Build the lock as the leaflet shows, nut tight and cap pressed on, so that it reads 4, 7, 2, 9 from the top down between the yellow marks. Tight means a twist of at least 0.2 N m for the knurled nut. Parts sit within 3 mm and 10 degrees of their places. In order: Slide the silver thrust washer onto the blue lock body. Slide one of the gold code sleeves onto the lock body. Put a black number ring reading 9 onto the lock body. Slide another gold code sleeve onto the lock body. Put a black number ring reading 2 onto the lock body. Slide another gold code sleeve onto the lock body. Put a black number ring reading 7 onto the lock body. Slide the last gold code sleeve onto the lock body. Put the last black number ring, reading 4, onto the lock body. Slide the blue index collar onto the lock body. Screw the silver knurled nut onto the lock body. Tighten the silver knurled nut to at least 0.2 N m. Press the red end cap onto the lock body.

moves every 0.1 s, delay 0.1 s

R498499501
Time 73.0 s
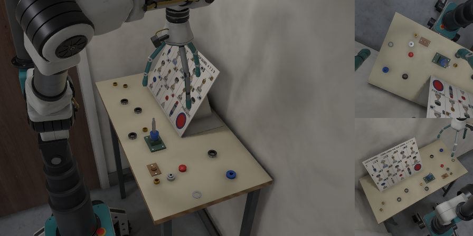C538 R504632455498600502468497595175t500404700i583548700m417548700e451553383

B499501503
B498504512
B496508525
B493512537
B491516547
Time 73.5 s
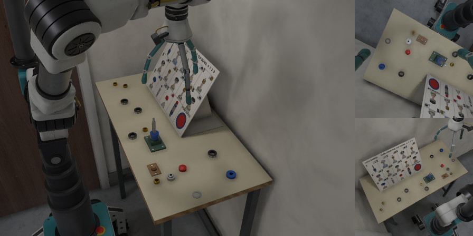C538 R503633462498600503463497593175t500404700i583548700m417548700e453553387

R497498503 B489519556
B487521564
B486522570
B485523574
B485524576
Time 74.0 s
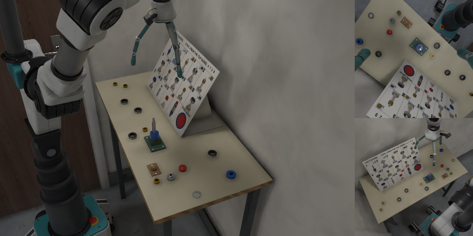C538 R491632497497600501442497582175t500404700i583548700m417548700e460553410

B485524576
B485523573
B486522568
B488520562
B490517554
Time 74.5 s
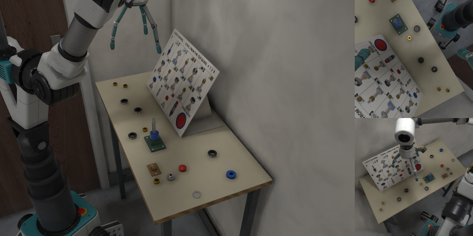C538 R467632532497600501422497563175t500404700i583548700m417548700e462553440

B491514544
B493511533
B496507521
B499503509
hold
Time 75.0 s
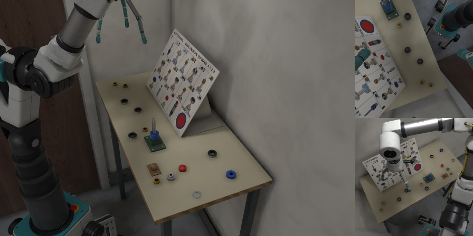C538 R453632546497600500414497552175t500404700i583548700m417548700e460553456

hold
hold
hold
hold
hold
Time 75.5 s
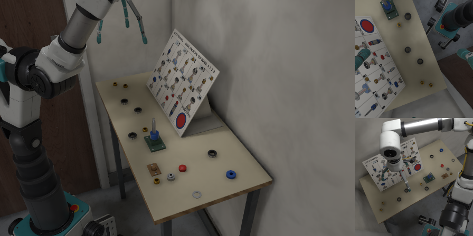C538 R454632545497600501415497552175t500404700i583548700m417548700e460553456

hold
hold
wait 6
R502502493t500505500i496498500m504498500e511509493
R506507486t500510500i491495500m509495500
R512514475t500512500i490494500m510494500
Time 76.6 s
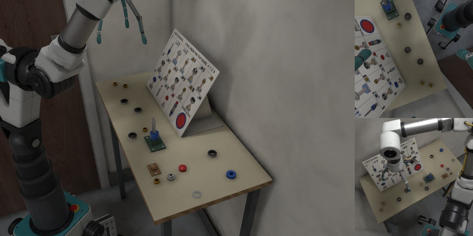C538 R454633545497600500415497552173t500407700i580546700m419546700e460554456

R517519465t500511500i491495500m509495500
R522524457t500511500i491495500m510495500e522532457
R525527452t500511500i491495500m510495500
R527530450t500511500i491495500m509494500
R527531449t500511500i491494500m509494500
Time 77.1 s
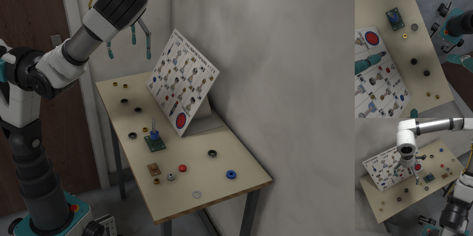C538 R463643529497600501415497552135t500427700i564537700m436537700e468564441

R525531449t500511500i490494500m509494500
R524530450499500499500t500511500i490494500m510495500e518564452
R523531451t500511500i490495500m510495500e508558453
R523531452t500511500i490495500m510494500e489538453
R522528454t500511500i490494500m510494500e477521456
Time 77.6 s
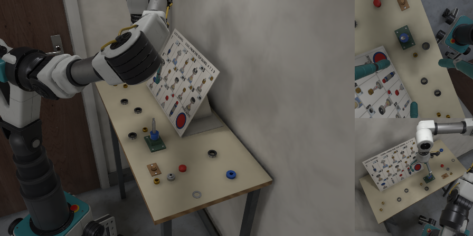C538 R475656507497600502415496552099t500445700i549528700m451528700e476588419

R519523459t500512497i490494500m510494500
R514517469t500512487i490494492m510494491
R510512479t500512477i490494481m510494480
R505506489t500512472i490494471m510494470
R501502495t500507484i491495477m508495478
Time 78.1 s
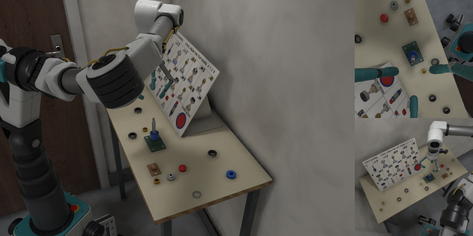C538 R483665492497600501415497552053t500468676i529517680m471516679e467594404

Rt500506497i492495497m508496497
Rt500500498i500500496m500500497
Rt500501498i498499497m502499497
Rt500511493i487493489m513492489
Rt500499499i502501499m498501499
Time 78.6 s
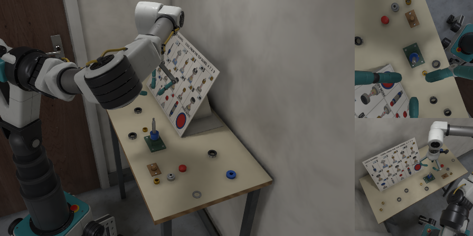C538 R483666492497600500415497552035t500475667i520512667m480512667e466594404

Rt500498500i504502501m496502501
R498497501
hold
hold
hold
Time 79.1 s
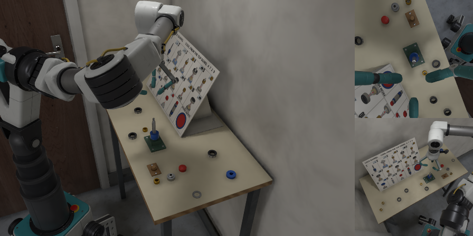C538 R483665492497600500415497552042t500473667i524514668m476513667e466594404

R501502494
R505506488
R511512478
R516517470
R519522463
R521525458
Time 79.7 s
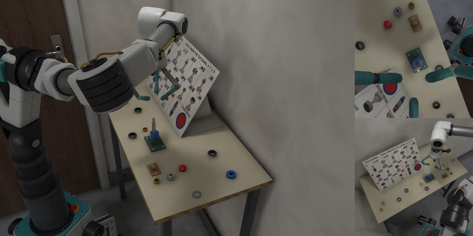C538 R487669486497600501415497552042t500473667i524514668m476513667e462594399

R523526456
R524527455e474508481
R525527454
R524526454
R524526454
